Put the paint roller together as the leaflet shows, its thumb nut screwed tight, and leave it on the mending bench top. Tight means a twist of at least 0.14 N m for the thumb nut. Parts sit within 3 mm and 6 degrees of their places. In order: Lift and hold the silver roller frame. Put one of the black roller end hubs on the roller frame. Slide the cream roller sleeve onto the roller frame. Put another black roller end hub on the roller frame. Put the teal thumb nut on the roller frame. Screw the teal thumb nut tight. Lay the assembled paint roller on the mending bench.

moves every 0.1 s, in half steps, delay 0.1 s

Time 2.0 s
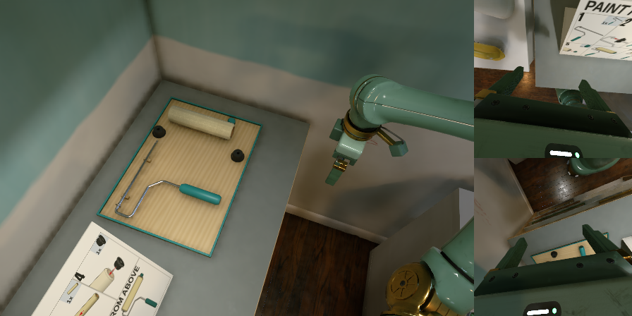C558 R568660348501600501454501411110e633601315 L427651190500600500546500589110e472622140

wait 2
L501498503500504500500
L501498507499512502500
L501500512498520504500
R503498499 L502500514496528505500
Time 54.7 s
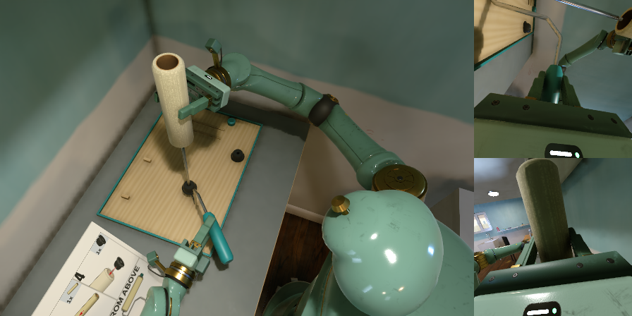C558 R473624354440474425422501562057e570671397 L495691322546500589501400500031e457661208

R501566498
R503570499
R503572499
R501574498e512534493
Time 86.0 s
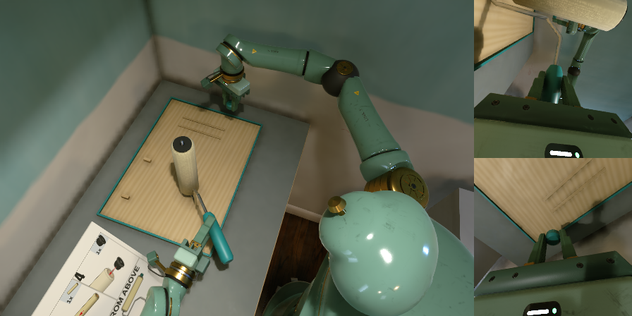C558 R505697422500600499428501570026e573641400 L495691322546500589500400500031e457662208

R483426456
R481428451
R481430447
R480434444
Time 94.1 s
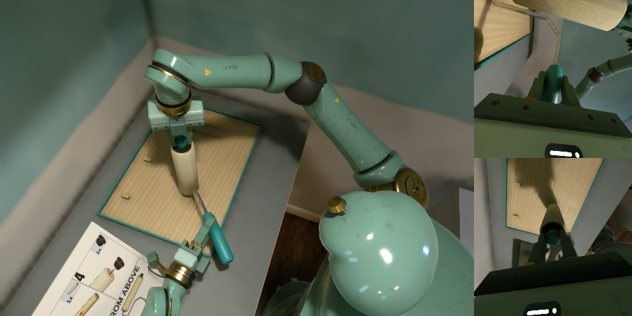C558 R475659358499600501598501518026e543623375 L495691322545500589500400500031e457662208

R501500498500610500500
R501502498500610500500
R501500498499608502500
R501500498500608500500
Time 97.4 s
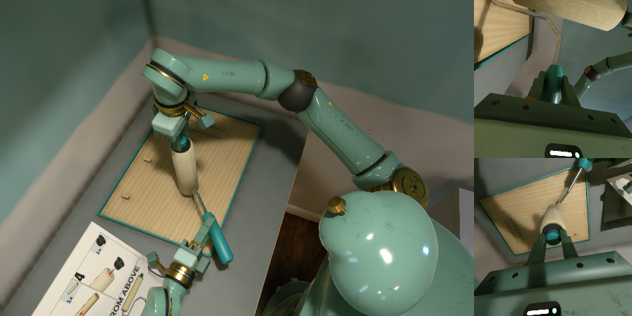C558 R475659359502600501464502407041e540629375 L495691322545500589500400500031e457663208

R502500501
hold
hold
hold
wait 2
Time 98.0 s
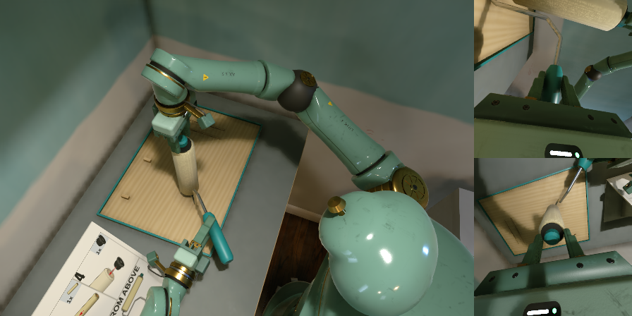C558 R475659359502600501464502407042e540629375 L495691322546500589501400500031e457662208

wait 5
R501498498500488500500
R501498498500464500500
R502498501500446500500
R502498501500438500500
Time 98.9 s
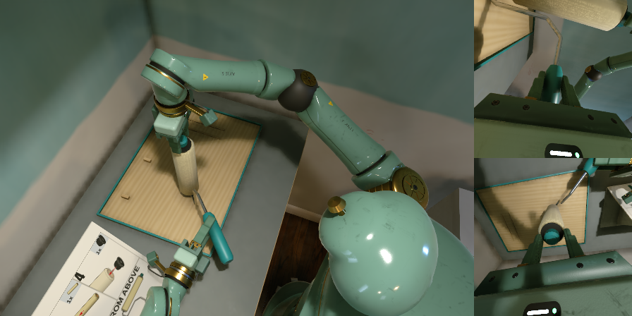C558 R475659359502600501480502402042e540629375 L495691322546500589500400500031e457662208

R502498501500436500500
R501500498500438500500
R501498498500438500500
R501498498500438500500
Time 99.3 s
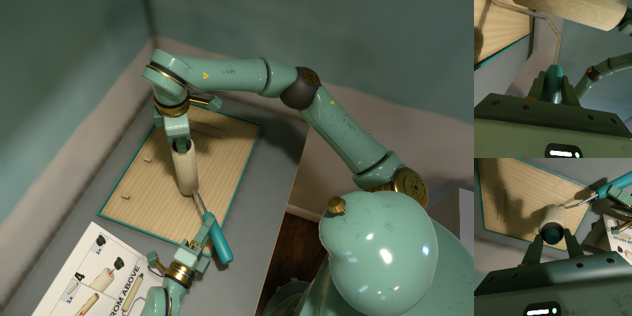C558 R475659359501600502526501404042e541627375 L495691322546500589500400500031e457662208

R502498501500438500500
R502500501500438500500
R500498500498438499500
R501498498498438499500
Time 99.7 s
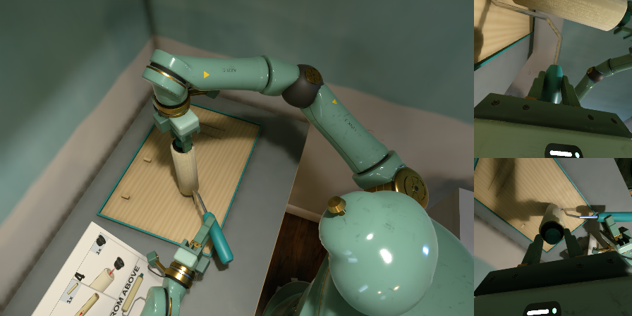C558 R475659359501600502567501426042e542625375 L495691322546500589501400500031e457662208

R501498498500438500500
R502500501500438500500
R502500501500438500500
R500498500499438502500
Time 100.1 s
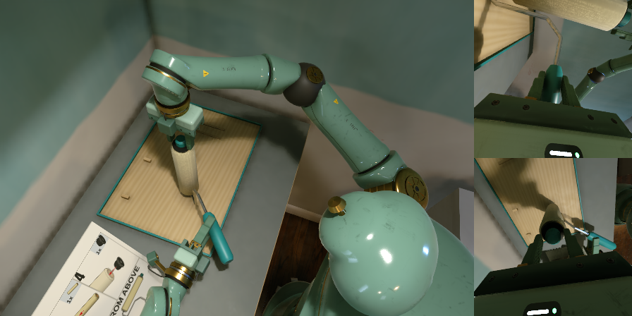C558 R475659359500600502593500463042e543623374 L495691322546500589501400500031e457662208

R500498500499438502500
R502498501500438500500
R503498499500438500500
R501498498500438500500
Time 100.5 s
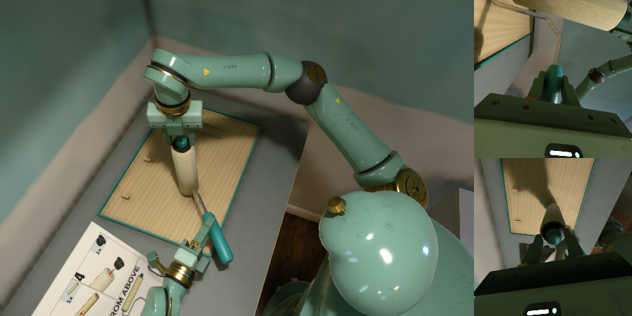C558 R475659358499600501600501509042e543622374 L495691322546500589501400500031e457662208

R501500498500438500500
R501498498500436500500
R502498501500436500500
R502498501500438500500
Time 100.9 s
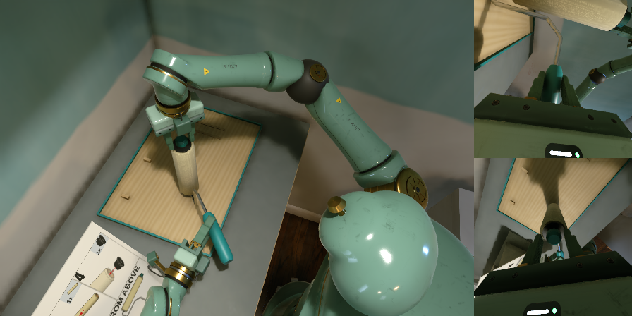C558 R475659358499600501585501553042e544621374 L495691322546500589500400500031e457662208

R502500501500438500500
R501500498500438500500
R501498498500438500500
R501498498500450500500
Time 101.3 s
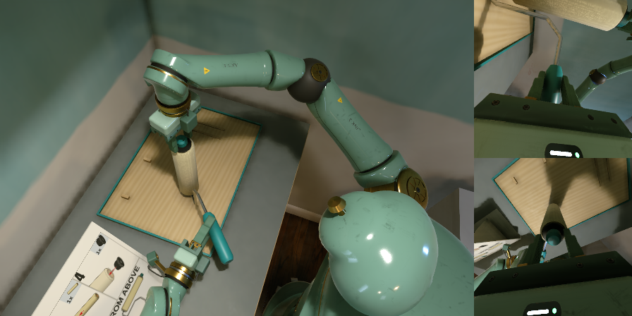C558 R475659358499600500552500585042e544620373 L495691322546500589501400500031e457662208

R502498501500474500500
hold
hold
R501498498
hold
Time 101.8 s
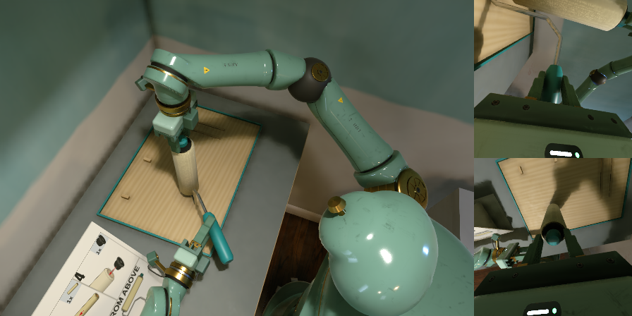C558 R475659358499600500536500593042e545619373 L495691322546500589501400500031e457662208

hold
hold
R502500501500500500495
hold
R501500498500500500495
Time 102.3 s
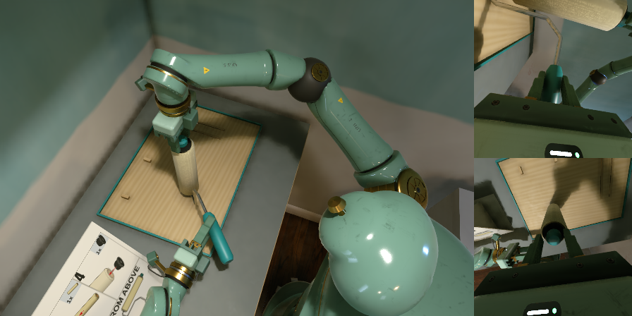C558 R475659358499600500536500593037e544619373 L495691322546500589501400500031e457662208

R501498498
R501498498500500500495
hold
R503498499500500500495
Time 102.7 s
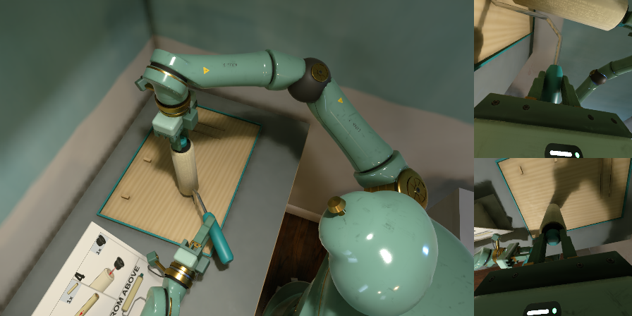C558 R475659358499600500536500593027e544619373 L495691322546500589500400500031e457662208

hold
R503498499500500500495
hold
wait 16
R501498498500506500500
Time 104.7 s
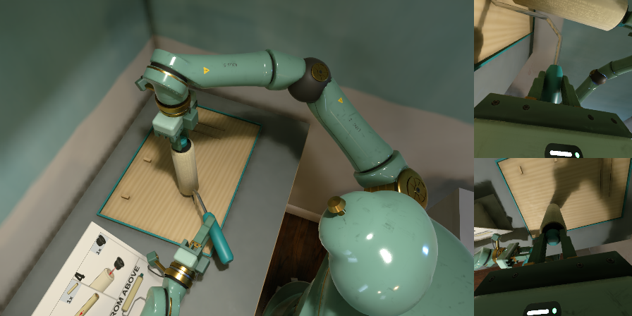C558 R475659358499600500536500593027e544619373 L495691322546500589501400500031e457662208

R501498498500518500500
R501498498499528502500
R503498499499530502500
R503498499500530500500
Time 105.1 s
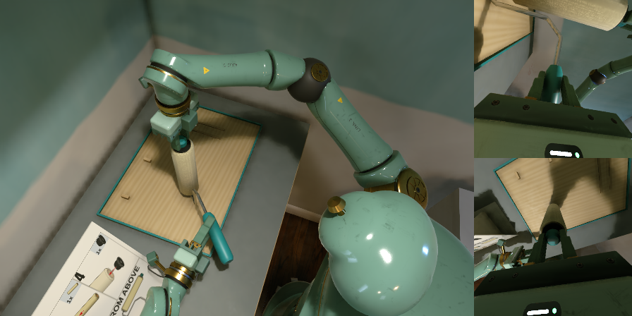C558 R475659358499600500550501587027e544619373 L495691322546500589500400500031e457662208

R501498498500532500500
R501498498500532500500
R503498499500532500500
R503498499500530500500
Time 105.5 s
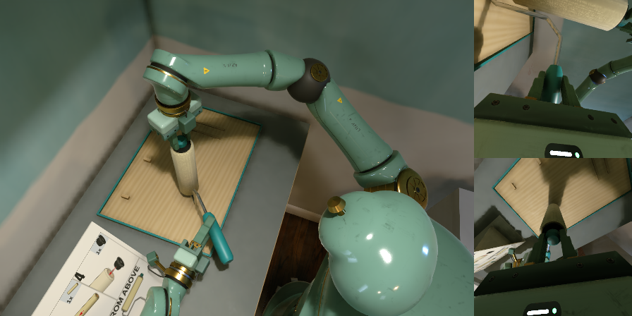C558 R475659358499600500568500573027e544620373 L495691322546500589500400500031e457662208

R503498499500530500500
R501498498500532500500
R501498498500532500500
R503498499500530500500
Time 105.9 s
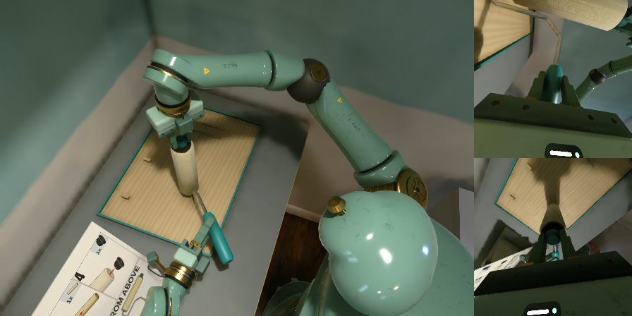C558 R475659358499600501583500555027e544620373 L495691322546500589500400500031e457662208

R503498499500530500500
R503498499500532500500
R501498498500532500500
R501498498500530500500
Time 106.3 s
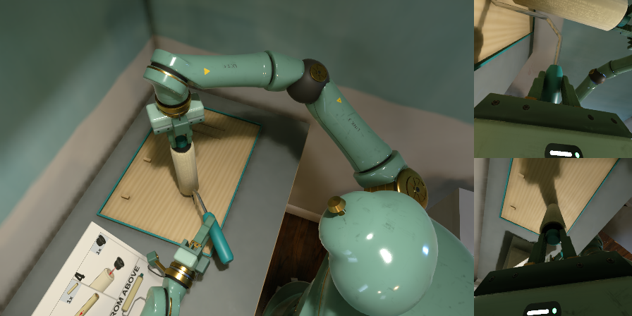C558 R475659358499600501594501535027e544620374 L495691322546500589500400500031e457662208

R503498499500530500500
R503498499500526500500
hold
hold
